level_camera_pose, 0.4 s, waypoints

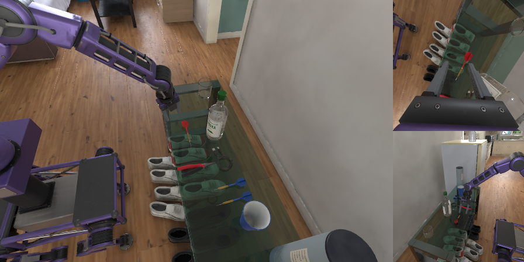R -79 621 556, 9 97 23, 81 -20 54, 49. Camera 753, 3 80 60, 100 -4 0
R480655389509597523581480554049

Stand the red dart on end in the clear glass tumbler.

R487664398526595516593471521047
